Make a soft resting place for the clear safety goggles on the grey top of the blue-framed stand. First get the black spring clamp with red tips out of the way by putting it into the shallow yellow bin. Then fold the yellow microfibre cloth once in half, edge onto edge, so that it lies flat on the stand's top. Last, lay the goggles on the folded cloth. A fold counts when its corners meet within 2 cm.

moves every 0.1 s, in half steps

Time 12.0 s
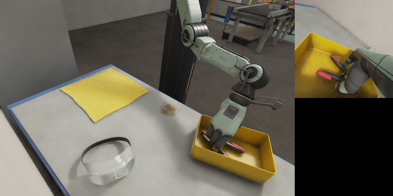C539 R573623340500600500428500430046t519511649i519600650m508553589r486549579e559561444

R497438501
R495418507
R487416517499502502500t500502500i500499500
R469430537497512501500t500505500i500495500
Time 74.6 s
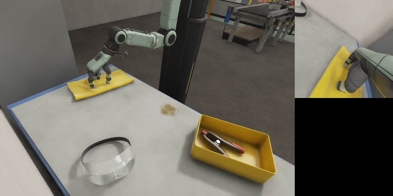C539 R444625429499600500417499444037t519517648i519594650m508553590r487549580e533583503

R508504469500486500500i500503501
R506504468501486498500t501498501
R505504470501486498500t502498501
R507506471498486499500
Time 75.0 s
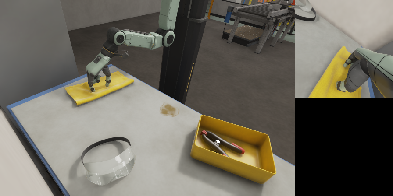C539 R446625423499600500423500436037t519517649i519595650m508553590r487549580e530583500

R508506469498486499500i501503500
R508506469501488498500
R509506471501488498500
R507502477500490500500i500504500
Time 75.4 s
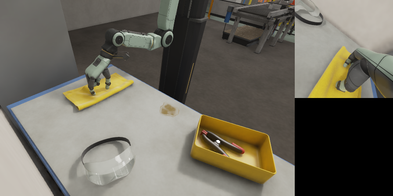C539 R447624416500600500429500429038t520517649i520594650m508553590r487549580e528583498

R503482486
R498462493t500501500i499500500
R488452493t500505500i500496500
R478458492498504499500t499505500i500492500
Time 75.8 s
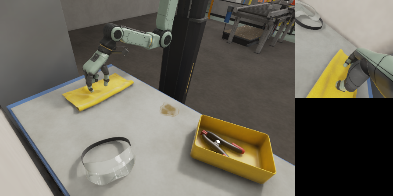C539 R445617414499600500430499429036t520519649i519594650m508553590r487549580e526583496

R470470489497518497500t499505500i500495500
R466486487495534496500t500504500i500494500
R453492482495544496500t500506499i500493499m500500499r500500499
R442496478495546496500t501519496i502480496m500500496r500500497
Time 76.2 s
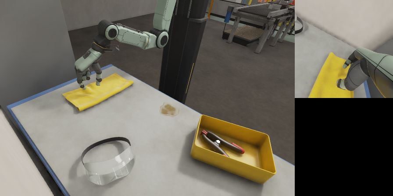C539 R436613411502600496413500450026t520525649i520586650m508553589r487549580e520582490

R435496475494546498500t500501500i500499500m500499500r500500499
R435498475494548498500m500500501r500500501
R435498475494548498500i499510502
R436496476494546498500r500500501
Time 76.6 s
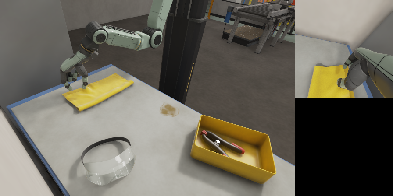C539 R422613405503600490401501484026t519525649i520587650m508553589r487549580e510578480

R440496477494544498500t500499500
R446496479494542498500
R457498484496532499500
R470498489498522499500
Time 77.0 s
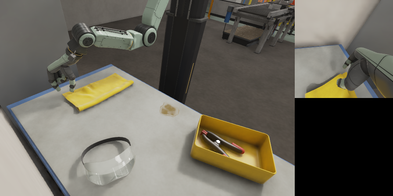C539 R412612401502599486401504510026t519525649i520587650m508553589r487549580e501572470

R484498496500512500500
hold
hold
hold
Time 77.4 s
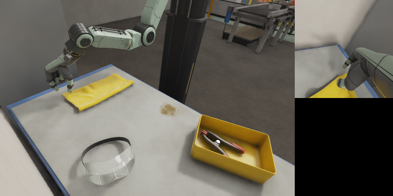C539 R410612401502599486401504515026t519525649i520587650m508553589r487549580e499571468

R502516507500498504500
R505532515501498509500
R505540515501500509500
R503536508
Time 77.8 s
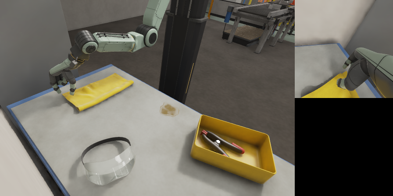C539 R410618403497599487401499515026t519525649i520587650m508553589r487549580e502573471

R500530504
R499524502
R500518500
R500514500
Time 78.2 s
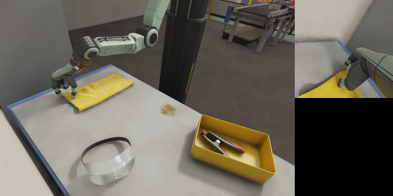C539 R410624403497599487401499515026t519525649i520587650m508553589r487549580e503573472

R500508500
hold
hold
R504502500500498500500t500502500i500498500
R510502497t500506500i500495500
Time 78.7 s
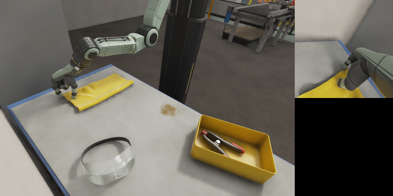C539 R410624403497599487401499514025t520526649i520587650m508553589r487549580e503574472

R511502498500500500500i500495500
R513502499t500505500i500494500
R511502498499500502500t500504500i500494500
R511502498501500503500t500504500i501493500
